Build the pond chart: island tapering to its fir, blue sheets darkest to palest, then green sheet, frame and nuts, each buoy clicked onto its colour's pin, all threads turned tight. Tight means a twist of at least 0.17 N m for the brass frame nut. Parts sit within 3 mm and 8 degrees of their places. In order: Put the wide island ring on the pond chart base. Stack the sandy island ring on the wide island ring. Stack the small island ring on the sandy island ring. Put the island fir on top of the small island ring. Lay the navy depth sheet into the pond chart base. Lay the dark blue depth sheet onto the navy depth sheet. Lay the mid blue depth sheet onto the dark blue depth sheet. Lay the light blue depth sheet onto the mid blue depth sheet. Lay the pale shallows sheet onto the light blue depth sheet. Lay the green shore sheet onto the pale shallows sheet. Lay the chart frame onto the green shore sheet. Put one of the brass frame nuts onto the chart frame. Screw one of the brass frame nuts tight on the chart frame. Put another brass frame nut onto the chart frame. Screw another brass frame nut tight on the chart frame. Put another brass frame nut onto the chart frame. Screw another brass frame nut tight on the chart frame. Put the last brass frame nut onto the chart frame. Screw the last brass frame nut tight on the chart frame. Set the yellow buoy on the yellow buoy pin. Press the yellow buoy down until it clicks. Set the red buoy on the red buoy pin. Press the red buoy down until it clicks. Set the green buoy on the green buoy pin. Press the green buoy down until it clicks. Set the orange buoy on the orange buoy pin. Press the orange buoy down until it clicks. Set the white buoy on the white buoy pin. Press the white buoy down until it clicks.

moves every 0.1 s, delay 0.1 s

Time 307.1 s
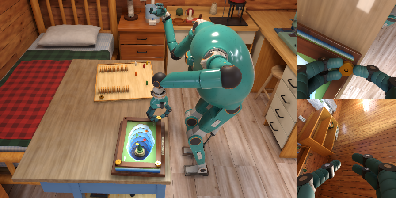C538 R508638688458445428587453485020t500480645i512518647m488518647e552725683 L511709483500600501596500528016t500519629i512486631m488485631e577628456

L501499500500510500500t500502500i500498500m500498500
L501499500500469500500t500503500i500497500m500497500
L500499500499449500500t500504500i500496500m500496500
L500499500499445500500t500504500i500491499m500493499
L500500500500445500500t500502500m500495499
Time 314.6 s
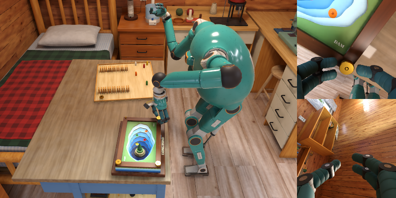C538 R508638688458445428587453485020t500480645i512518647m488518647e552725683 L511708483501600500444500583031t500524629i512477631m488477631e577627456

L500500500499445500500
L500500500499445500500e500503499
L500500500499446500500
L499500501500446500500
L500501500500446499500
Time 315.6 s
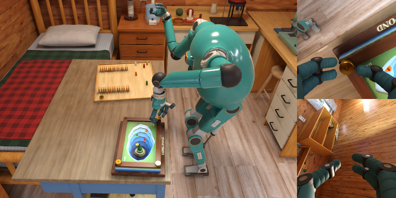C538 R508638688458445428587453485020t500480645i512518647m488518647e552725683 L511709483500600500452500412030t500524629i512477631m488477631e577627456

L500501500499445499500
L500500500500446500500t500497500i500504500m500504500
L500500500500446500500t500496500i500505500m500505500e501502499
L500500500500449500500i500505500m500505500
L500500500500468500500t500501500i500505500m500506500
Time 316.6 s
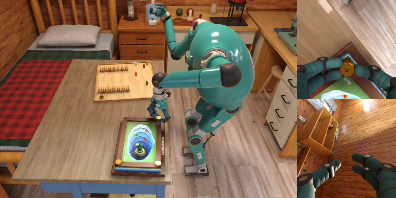C538 R508638688458445428587453485020t500480645i512518647m488518647e552725683 L511709483500600501572500431020t500521630i512485631m488485631e576627456

L500500500500536500500t500490495i500508496m500508496
L500499500500544500500i500508496m500508496
L500499500501545500500t500489496i500510496m500509496
L500499500501545500500t500489495i500510495m500510495
L500499500500545501500t500488495
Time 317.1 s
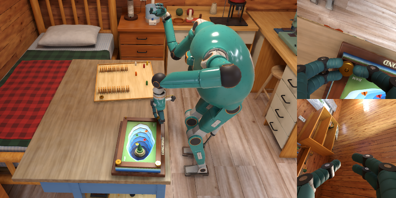C538 R508638688458445428587453485020t500480645i512518647m488518647e552725683 L511709483501600501519500402015t500519629i512487630m488486630e576627456

L500499501500545501500t500488494i500510495m500511495
L500499501501545500500
L500499501501545500500t500487493i500511494m500512494
L500499501500545500500t500486492i500512493m500512493
L500499501500545500500m500513493e500504498
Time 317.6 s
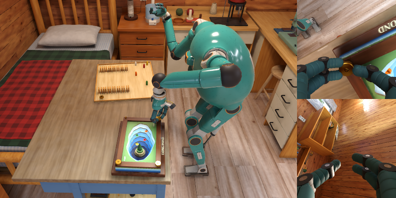C538 R508638688458445428587453485020t500480645i512518647m488518647e552725683 L511709483500600501439501421015t500518629i512487631m488487631e576626457

L500499501500545500500
L500499501501545500500
L500499501501545500500
L500499501500545500500
L500499501500545500500
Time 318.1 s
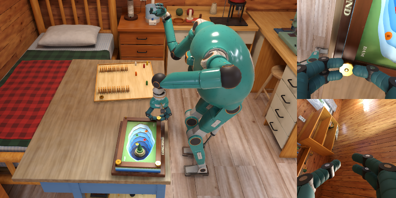C538 R508638688458445428587453485020t500480645i512518647m488518647e552725683 L511709483501600501400501493015t500518629i512487631m488487631e576627456

L500499501501546500500
L500499501501545500500
L500499501500545501500
L500499501500545501500
L500499501501545500500
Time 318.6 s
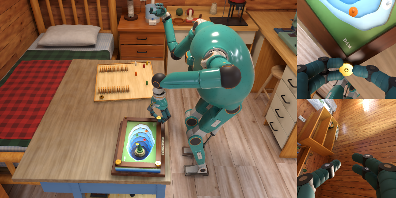C538 R508638688458445428587453485020t500480645i512518647m488518647e552725683 L511709483500600500429500570014t500518629i512487631m488487631e576627456

L500499501501545500500e501504499
L500499501500546500500
L500499501500545500500
L500499501501545500500
L500499501501545500500
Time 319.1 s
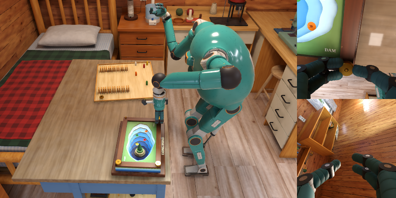C538 R508638688458445428587453485020t500480645i512518647m488518647e552725683 L511709483501600500506500600014t500518629i512487631m488487631e576628456

L500499500500545501500
L500499500500544501500
L500499500500533500500
L500499500500521500500
L500500500500499500500
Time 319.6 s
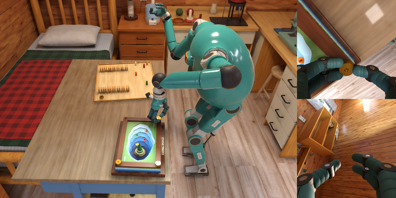C538 R508638688458445428587453485020t500480645i512518647m488518647e552725683 L511709483500600500573500568014t500518629i512487631m488487631e577628456

hold
hold
hold
hold
L500500500500505500500
L500500500500511500500
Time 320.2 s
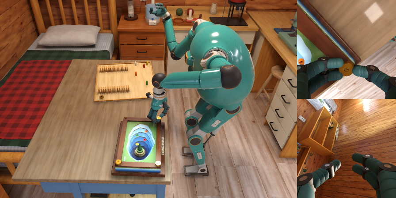C538 R508638688458445428587453485020t500480645i512518647m488518647e552725683 L511709483500600500573500569014t500518629i512487631m488487631e577628456

L500500500500513500500
L500500500500512500500
L500500500500507500500
hold
hold
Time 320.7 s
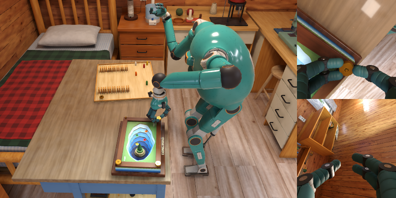C538 R508638688458445428587453485020t500480645i512518647m488518647e552725683 L511709483500600500584500555014t500518629i512487631m488487631e577628456

L500499500t500493497i500507497m500506497
Lt500501500i500501500m500501500
L500498500t500502500i500499500m500499500
L500498500500501500500t500502500i500498500m500497500
Lt500503499i500497499m500496499
L500497501t500505500i500493499m500492499
L500490500t500504500i500493499
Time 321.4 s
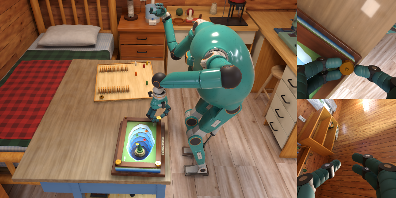C538 R508638688458445428587453485020t500480645i512518647m488518647e552725683 L511709483500600500584500554021t500522629i512484631m488484631e577628456

L498483501t500501500i500495500m500496500
L484485510500503500500t500499500i500498500
L469492521500506500500
L458499528500508500500
L453503531500509500500
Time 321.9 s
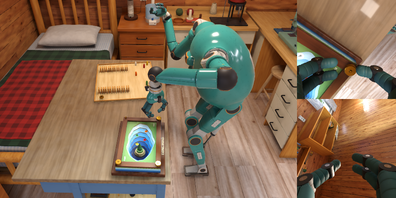C538 R509638688458445428587453485020t500480645i512518647m488518647e552725683 L504703487500600500587500550029t500524629i512478630m488478631e570631455

L451505533500509500500e441531511
L452505534500509500500e443527517
L452504534500509501500
L453506534500508501500
L453505534499508501500
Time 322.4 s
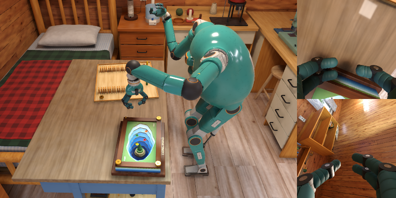C538 R508638688457445428587453485020t500480645i512518647m488518647e552726683 L478705505501600501594499535029t500524629i512478630m488478631e539648462

L454507534499509500500
L453507535500509500500
L454507535500508501500
L455507536500508501500
L456508535500508501500
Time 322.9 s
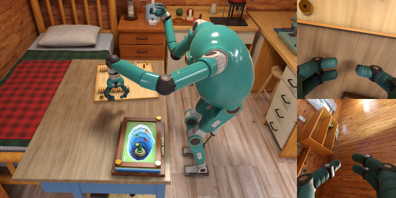C538 R508638688458445428587453485020t500480645i512518647m488518647e552726683 L453708524501600500598499520029t500524629i512478630m488478631e515656484

L458508534500508502500
L462508531500507502500
L471506524500505501500
L480504516499504501500
L489502508
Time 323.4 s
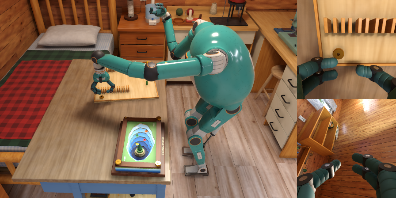C538 R508638688458445428587453485020t500480645i512518647m488518647e552726683 L432712541501600500600499507029t500524629i512478630m488478631e501658514

hold
hold
hold
L499510498
L497518497501500500500
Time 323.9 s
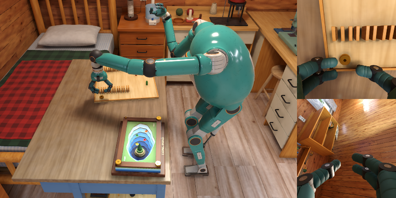C538 R508638688458445428587453485020t500480645i512518647m488518647e552726683 L429712543500600500600500505029t500524629i512478630m488478631e500657520

L498519498
L499514499
L500510500500500501500
L500506500
L502503500
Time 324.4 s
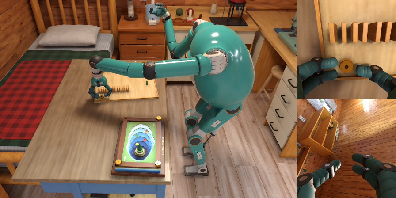C538 R508638688458445428587453485020t500480645i512518647m488518647e552726683 L429720543500600500600500504029t500524629i512478630m488478631e500661521

L505501500
L507500500
L509500500
L508502500
L507505500
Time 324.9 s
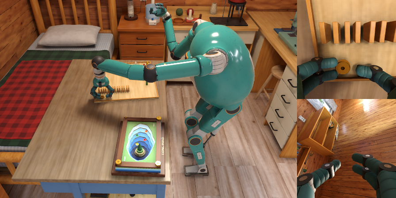C538 R508638688458445428587453485020t500480645i512518647m488518647e552726683 L431721543499600500600501505029t500524629i512478630m488478631e501662515

L504504500
hold
hold
Lt500494500i500505500m500505500
hold
Li500505500m500505500
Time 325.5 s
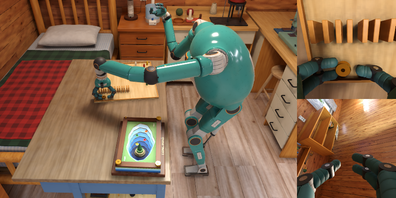C538 R508638688458445428587453485020t500480645i512518647m488518647e552726683 L433722543500600500600500505027t500523629i512479630m488479631e502663512

Lt500497500i500505500m500505500
Lt500503500i500502500m500502500
L500501500t500501499i500501499m500501499
Lt500498498i500502498m500502498
Lt500495497
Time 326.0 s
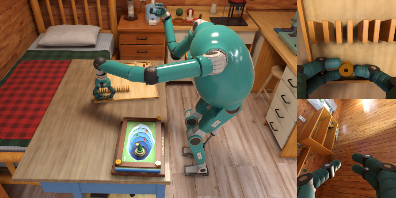C538 R508638688458445428587453485020t500480645i512518647m488518647e552726683 L433723543500600500600500504020t500520629i512483630m488484631e502663512

Lt500496498m500502499
Lt500495499i500503499m500504499
Lt500496499i500504499
hold
hold
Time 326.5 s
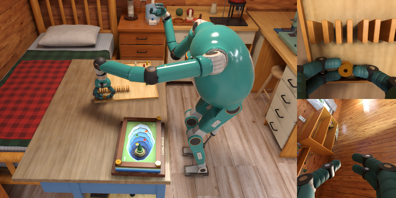C538 R508638688458445428587453485020t500480645i512518647m488518647e552726683 L433723543500600500600500504017t500518628i512484630m488484630e502663512

L500495500t500496499i500504499
L500489500500499500500
L501482498500496500500
L502479496500492500500
L503482491500482500500
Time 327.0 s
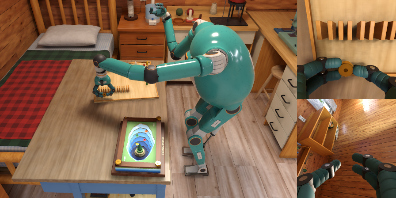C538 R508638688458445428587453485020t500480645i512518647m488518647e552726683 L434717542499600500600501509017t500518629i512484630m488484630e502661512

L505488488500473499500
L506493485500466499500
L507495484500463500500
L507495483500462500500
L507495483500461500500
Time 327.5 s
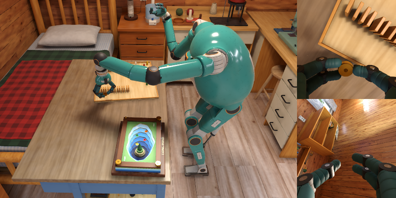C538 R508638688458445428587453485020t500480645i512518647m488518647e552726683 L437712535499600500579500561017t500518629i512484630m488484630e504658504

L507496484500461500500
L507496484500461500500
L507495484500462499500
L508495483500462499500
L508496483500462500500
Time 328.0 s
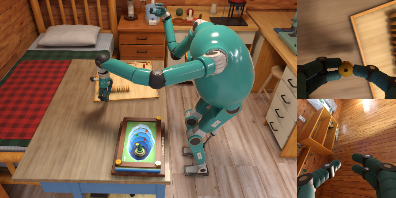C538 R508638688458445428587453485020t500480645i512518647m488518647e552726683 L440709526500600501518499598017t500518629i512484630m488484630e508657495

L508496483500461500500
L508496483500461499500
L508497484499461499500
L508497485499461500500
L508497485500462500500
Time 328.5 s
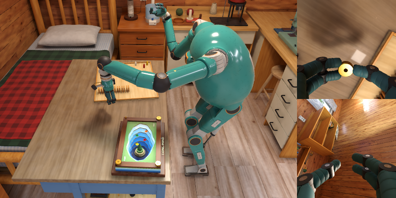C538 R508638688458445428587453485020t500480645i512518647m488518647e552726683 L445707517500600500448500585017t500518629i512484630m488484630e512657487

L508497486500462500500
L508497486500461500500
L507497487500461500500
L507498486500461499500
L507498487500462499500
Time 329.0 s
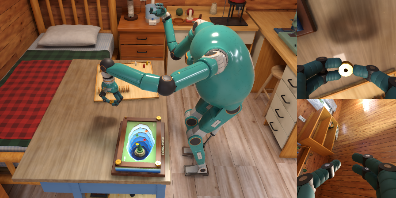C538 R508638688458445428587453485020t500480645i512518647m488518647e552726683 L449706509499600500404499529017t500518629i512484630m488484630e518656481

L507498486500462500500
L508498486500461500500
L508497486500462500500
L508497486500462499500
L508498485500461499500
